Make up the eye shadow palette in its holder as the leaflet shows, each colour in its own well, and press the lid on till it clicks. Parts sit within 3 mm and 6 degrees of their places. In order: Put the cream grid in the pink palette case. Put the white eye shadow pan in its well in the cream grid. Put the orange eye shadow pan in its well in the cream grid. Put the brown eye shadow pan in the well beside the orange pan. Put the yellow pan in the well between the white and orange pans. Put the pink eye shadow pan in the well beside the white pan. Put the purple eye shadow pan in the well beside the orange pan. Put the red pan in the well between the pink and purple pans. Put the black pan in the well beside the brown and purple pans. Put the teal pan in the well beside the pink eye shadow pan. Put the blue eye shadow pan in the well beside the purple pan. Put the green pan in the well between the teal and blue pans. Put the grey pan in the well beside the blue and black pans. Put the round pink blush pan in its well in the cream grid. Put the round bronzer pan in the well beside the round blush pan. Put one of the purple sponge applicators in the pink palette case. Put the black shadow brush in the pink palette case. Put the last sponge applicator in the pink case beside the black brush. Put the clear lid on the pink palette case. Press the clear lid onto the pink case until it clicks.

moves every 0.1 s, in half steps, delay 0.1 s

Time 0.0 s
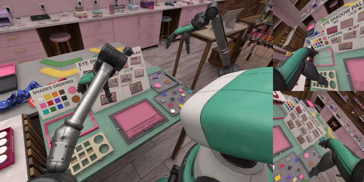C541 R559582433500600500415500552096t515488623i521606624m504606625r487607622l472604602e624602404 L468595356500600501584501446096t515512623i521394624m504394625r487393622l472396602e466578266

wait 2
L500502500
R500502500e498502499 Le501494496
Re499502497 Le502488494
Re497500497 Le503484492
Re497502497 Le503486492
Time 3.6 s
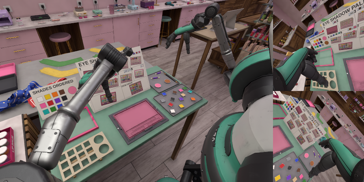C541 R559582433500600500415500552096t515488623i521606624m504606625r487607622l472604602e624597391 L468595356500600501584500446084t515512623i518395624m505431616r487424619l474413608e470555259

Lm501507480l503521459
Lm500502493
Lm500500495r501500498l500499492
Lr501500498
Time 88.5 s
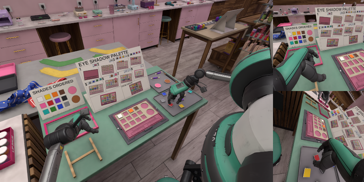C541 R563652402499600501401499485019t515523625i515571625m506543574r490540566l478539560e657592364 L455637349546582535560501420045t515494624i515413626m506456574r490460566l478461559e472584233

R545500504498472499500e500512483
R539500503499474497500
R533504503501480498500
R527510501501484498500
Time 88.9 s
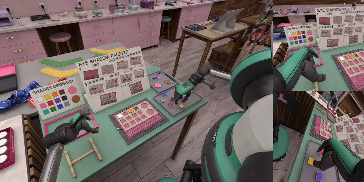C541 R573652403499600500406499467019t515522625i515571625m506543574r490540566l478539560e657594360 L455637349546582535560501420045t515494624i515413626m506456574r490460566l478461559e472584233

R517516500500490500500
R511520500
R504520499
R500518500
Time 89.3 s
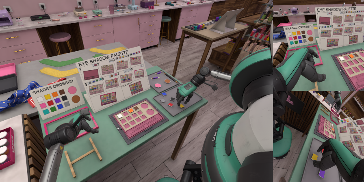C541 R576655403499600500408499461020t515522625i515571625m506543574r490540566l478539560e658594360 L455637349546582535560501420045t515494624i515413626m506456574r490460566l478461559e472584233

hold
hold
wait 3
R502502501500498500500
R501504503500496500500
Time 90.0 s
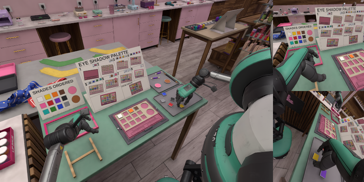C541 R576658403499600500408499461020t515522625i515571625m506543574r490540566l478539560e657595360 L455637349546582535560501420045t515494624i515413626m506456574r490460566l478461559e472584233

R501504504
R499506504498498499500
R499506502
R501508503
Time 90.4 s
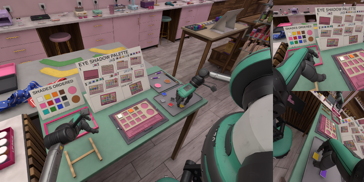C541 R576659404499600500409499459020t515522625i515571625m506543574r490540566l478539560e656595361 L455637349546582535560501420045t515494624i515413626m506456574r490460566l478461559e472584233

R502506501
R501506498
R501506498
R500500500
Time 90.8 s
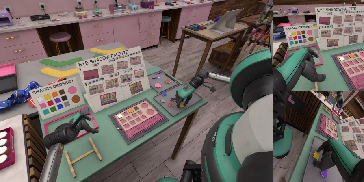C541 R576660404499600500409499459020t514522625i515571625m506543574r490540566l478539560e656595361 L455637349546582535560501420045t515494624i515413626m506456574r490460566l478461559e472584233

Rt501500500
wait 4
Rt500502500
Rt500506500i500496500
hold
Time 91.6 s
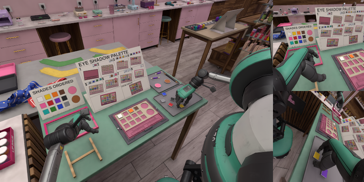C541 R576660404500600500409500459020t515522625i515571625m506543574r490540566l478539560e656595361 L455637349546582535560501420045t515494624i515413626m506456574r490460566l478461559e472584233

Rt500506500i500496500
Rt500505500i500496500
Rt500505500i500495500
Rt500502499i500499499
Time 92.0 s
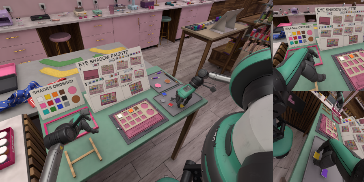C541 R576660404500600500409500459012t515528625i515567626m506543574r490540566l478539560e656595361 L455637349546582535560501420045t515494624i515413626m506456574r490460566l478461559e472584233

Rt501506498i501495498m500500499r500500498l501501499
Rm500500497r500500497l501500497
Rl501500497
Rm500500497r500500497
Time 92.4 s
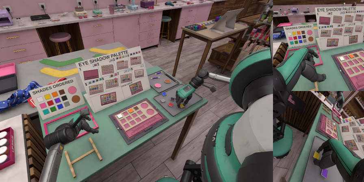C541 R576660404500600500409500459011t515529624i516566625m506543572r490540564l479539558e656595361 L455637349546582535560501420045t515494624i515413626m506456574r490460566l478461559e472584233

Rm500500497r500500497l500500498
Rm500500497l500501498
hold
R500494500t500505499m500501498r500501498l500501498
R500488500
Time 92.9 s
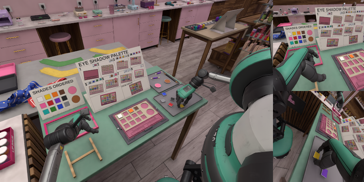C541 R576660404500600500409499459011t515529624i516566625m506543568r490540561l479540555e656595361 L455637349546582535560501420045t515494624i515413626m506456574r490460566l478461559e472584233

R500478500
R501470498
R493468495
R482470496500498500500
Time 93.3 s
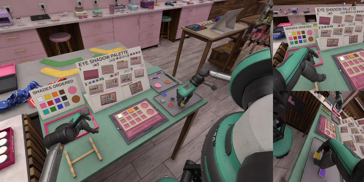C541 R576656404499600500409499459011t515529624i516566625m506544567r490541559l479540553e657594361 L455637349546582535560501420045t515494624i515413626m506456574r490460566l478461559e472584233

R462480493
R444490490500498500500
R428498487500496500500
R419498483
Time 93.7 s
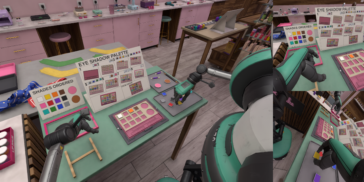C541 R569652403500600500409500458011t515529624i516566625m506544567r490541559l479540553e655594365 L455637349546582535560501420045t515494624i515413626m506456574r490460566l478461559e472584233

R415498482500496500500
R414500480500496500500e455492560
R413500481501496503500e450492561
R413498481501496503500e444498554
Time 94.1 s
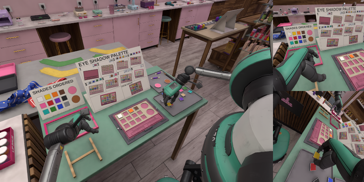C541 R552652399501600500411501455011t515529624i516566625m506544567r490541559l479540553e646593377 L455637349546582535560501420045t515494624i515413626m506456574r490460566l478461559e472584233

R415498482499496502500e438510543
R414496484499496502500e433522531
R414498484499496502500e427536518
R413498481499496502500e424546511
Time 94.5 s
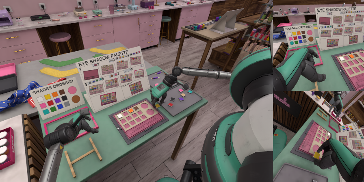C541 R537652396501600500412501453011t515529624i516566625m506544567r490541559l479540553e634595387 L455637349546582535560501420045t515494624i515413626m506456574r490460566l478461559e472584233

R411498481501496503500
R413500481501496503500
R418496481501496503500
R421496482499496502500
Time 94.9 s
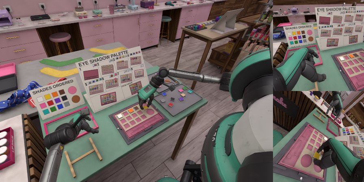C541 R519652392500600500413500450011t515529624i516566625m506544567r490541559l479540553e617604388 L455637349546582535560501420045t515494624i515413626m506456574r490460566l478461559e472584233

R429496485500496500500
R436496488502496501500
R443496488
R447496487499498502500
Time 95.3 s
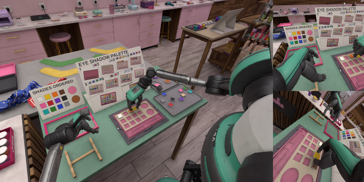C541 R501651389500600500415500447011t515529624i516566625m506544567r490541559l479540553e602608387 L455637349546582535560501420045t515494624i515413626m506456574r490460566l478461559e472584233

R457500491499498502500
R467506492
R478510496
R488514498
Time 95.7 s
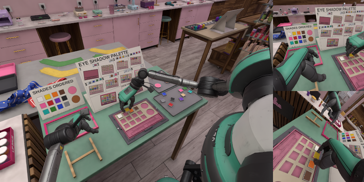C541 R492652386500600500416500446011t515529624i516566625m506544567r490541559l479540553e592609386 L455637349546582535560501420045t515494624i515413626m506456574r490460566l478461559e472584233

R496514499
R499512497
R500508500
R500504500t502505499
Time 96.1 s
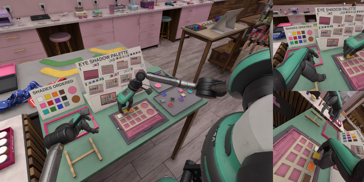C541 R490654386500600500416500446011t515529624i516566625m506544567r490541559l479540553e591610385 L455637349546582535560501420045t515494624i515413626m506456574r490460566l478461559e472584233

hold
hold
hold
hold
